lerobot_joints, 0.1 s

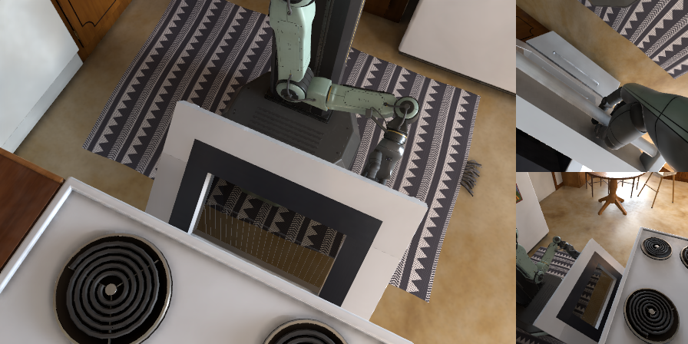R joints -95 -2 104 -69 -98 -98, 305 346 614, 97 0 26, 26 2 -97, 0, tips 22 51 144, 36 64 147, 5 59 145, -16 64 142. Torso joints 328. Camera 828 263 1755, -35 -17 -92, -43 90 0
{"j1.pos": -94.7, "j2.pos": -2.1, "j3.pos": 104.4, "j4.pos": -69.4, "j5.pos": -98.2, "j6.pos": -98.4, "grip.pos": 0, "thumb_x.pos": 21.5, "thumb_y.pos": 51.0, "thumb_z.pos": 144.4, "index_x.pos": 35.5, "index_y.pos": 63.5, "index_z.pos": 147.1, "middle_x.pos": 5.4, "middle_y.pos": 59.3, "middle_z.pos": 145.0, "ring_x.pos": -15.7, "ring_y.pos": 63.7, "ring_z.pos": 142.3, "t1.pos": 328.3}

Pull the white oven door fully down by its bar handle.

{"j1.pos": -96.5, "j2.pos": -2.1, "j3.pos": 102.7, "j4.pos": -67.9, "j5.pos": -100.2, "j6.pos": -97.2, "grip.pos": 0, "thumb_x.pos": 23.6, "thumb_y.pos": 74.0, "thumb_z.pos": 134.5, "index_x.pos": 26.6, "index_y.pos": 50.6, "index_z.pos": 142.2, "middle_x.pos": 5.5, "middle_y.pos": 58.3, "middle_z.pos": 144.4, "ring_x.pos": -15.8, "ring_y.pos": 64.9, "ring_z.pos": 143.4, "t1.pos": 328.6}
